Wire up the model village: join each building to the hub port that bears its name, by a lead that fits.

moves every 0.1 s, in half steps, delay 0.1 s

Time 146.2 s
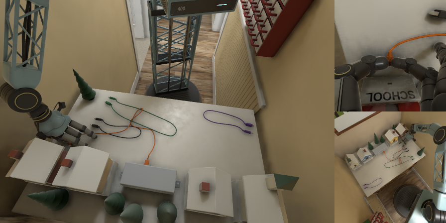C557 R397666314510599488599488490003t500485658i530595676m500512661r470595676e431521399

R500504503t500501499m500498499
Rt500499500m500501500
hold
Rt500498500m500501500
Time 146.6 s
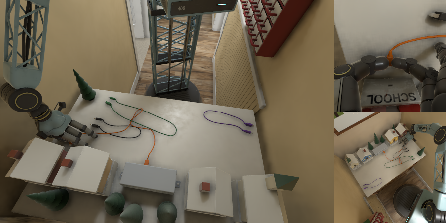C557 R397667315510599488599488490004t500485658i530595676m500512661r470595677e431521399

Rm500502500
Rt500496500m500504500
Rt500495500i500506497m500507499r500510495
R500502500500500500500t500496500i500515492m500505499r500517491
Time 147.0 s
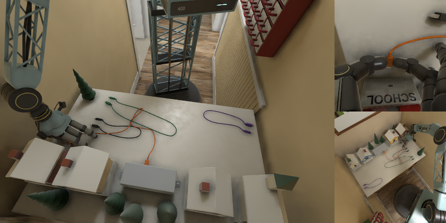C557 R396667315511599489599488490010t500482658i530595676m500515661r470595676e431522399

Rt500498500i500521488m500502499r500522486
Ri500520487r500518487
Ri500514489r500513490
R501498501i500508493r500508494
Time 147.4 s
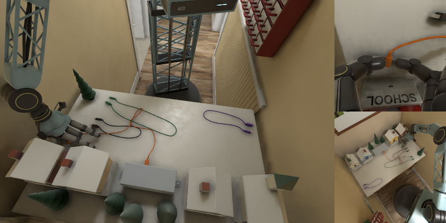C557 R396667315511599489599488490016t500480658i530618663m500519660r470618662e431522399

Ri500505496
Rr500501499
Ri500501499
Rr500502498
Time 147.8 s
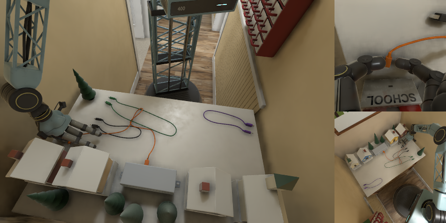C557 R397667315511599489599488490016t500479658i530625657m500519660r470623659e431522399

R500500500
R499502501503504506500
R496504504506508511500
R497504500504506510500
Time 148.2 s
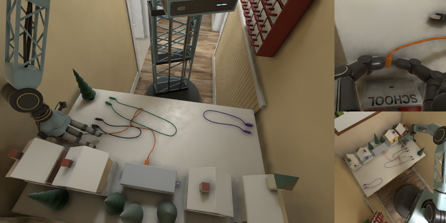C557 R396668315508599490599490488016t500479658i530624657m500519660r470622659e431521398

R497504500
R499504501
hold
R501502501
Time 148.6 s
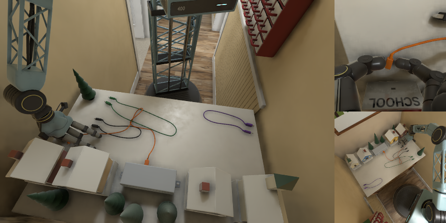C557 R396668316505599491599494486016t500480657i530624657m500519660r470622659e434520395

hold
hold
hold
Rt500501501m500498500r500502498
Rt500504501m500495500
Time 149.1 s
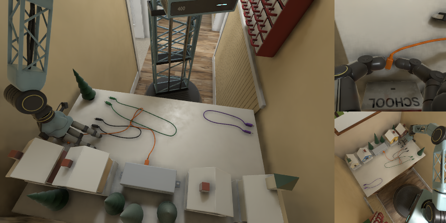C557 R396668316505599491599494486015t500480657i530624657m500519660r470622659e434520395

hold
Rt500504500m500495500
Rt500500499m500497498
Rt500505497i500495504m500490494r500500499
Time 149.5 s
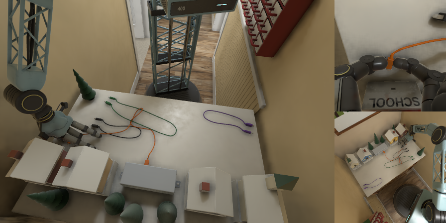C557 R395668316505599491599494486009t500483658i530624657m500515661r470621660e434520395

Rt500509494i500493506m500483489r500496503
R503502500t500510494i500492506m500483490r500493505
Rt500510495i500492506m500485493r500495504
Rt500509496i500492506m500488495r500498502
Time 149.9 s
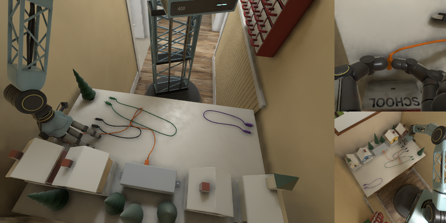C557 R396668316505599491599494486005t500483657i530617663m500511657r470612668e434520395

Ri500492505
Rt500510495i500492505
Rt500510494i500492505m500487494r500499500
Rt500511494i500492505m500487493r500498501
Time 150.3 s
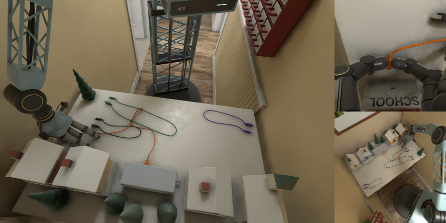C557 R396668316505599491599494486004t500484657i530609668m500511658r470611668e434520395

Ri500492505m500486493r500496503
R500506500t500510494i500492505m500488494r500493504
R500506500500500500500t500507496i500492505m500492497r500495503
R499506501499500499500t500505497i500492505m500495499r500498501
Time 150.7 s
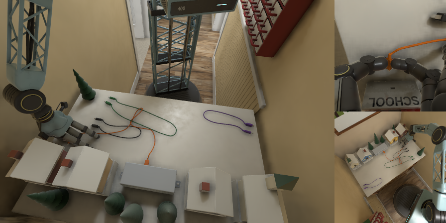C557 R396668316506599491599493486004t500484657i530607670m500511658r470605672e434520396

Rt500504498i500492505m500497500r500497501
Rt500503498m500499501
Ri500494503m500500501r500497502
Rt500502498i500496502m500500501r500496502
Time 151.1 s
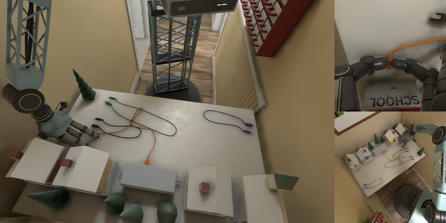C557 R396668316507599490599492486005t500484657i530605672m500511659r470601674e433521396

Rt500502499i500497502m500500501r500498501
R500506500t500501499i500497502r500502498
Ri500498501m500499500
Ri500501499r500504497
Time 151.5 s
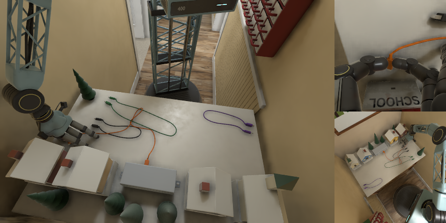C557 R396668316507599490599491486006t500484656i530606671m500513660r470600674e433521397

hold
R500502503497502500500m500499500r500500501
R499500504496506496500t500499500i500499501m500499500r500498502
R499500504496506493500i500498501m500501500r500497502
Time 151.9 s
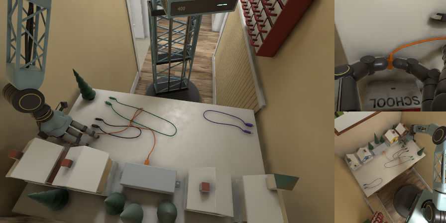C557 R396668316508599490599491485006t500484656i530607670m500514660r470604672e432521397

R500500506497502489500t500498501i500499501
Rm500501500
R500500503499500496500t500498501m500501500
Rt500498500m500501500
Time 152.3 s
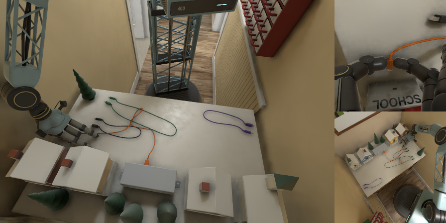C557 R396668317513598488597485483009t500483657i530607671m500515660r470601674e429523401

R501500501499500499500t500498500
hold
Ri500501499r500502499
hold
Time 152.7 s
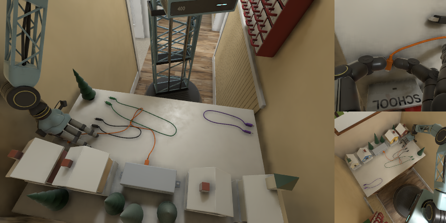C557 R396668317514598487597484483012t500481656i530606671m500516660r470601674e428523401

Rr500501499
R500502500500502500500
R500504500500506500500t500501502i500518487m500498500r500523484
Rt500504502m500495500
Rm500495500
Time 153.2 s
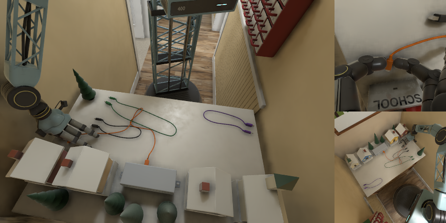C557 R395668317514598487597484481010t500482656i530617664m500515660r470615665e428523401

Rt500499501m500498499
R503506500t500501499i500500499m500495496r500499500
Rt500503497i500496503m500491494r500494505
Rt500504498i500492506m500491495r500491508
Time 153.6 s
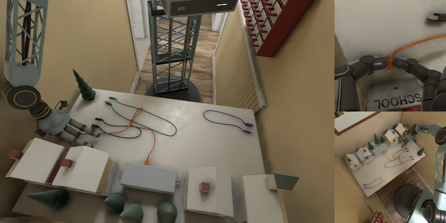C557 R395668317513598487597484481008t500483657i530621661m500514660r470622660e429523401

Rt500502499i500494505m500495498r500493505
Rt500501500i500499500m500498499r500498502
Ri500504497
Rr500499501
